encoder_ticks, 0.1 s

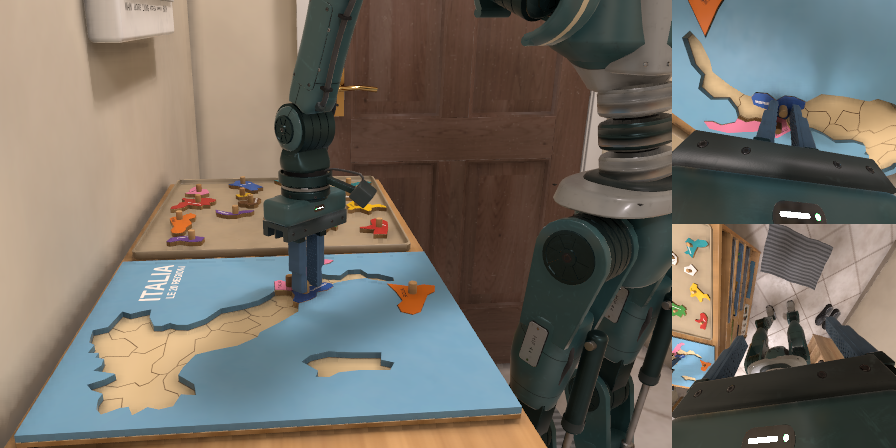R joints 96 34 -61 119 -69 115 -90, 332 -120 386, 0 0 -100, 0 -100 0, 110. L joints 23 114 -92 111 -85 21 6, 114 555 37, -1 1 -100, -21 98 1, 18. Torso joints 500. Base. Camera -531 973 375, 77 -55 -32, -59 -81 0
3136,2438,1350,3397,1261,3356,1027,110,2305,3344,1005,3314,1083,2292,2116,18,500,0,0,2048

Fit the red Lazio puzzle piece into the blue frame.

3136,2438,1350,3397,1261,3356,1027,110,2310,3365,1012,3328,1098,2304,2101,22,500,0,0,2048
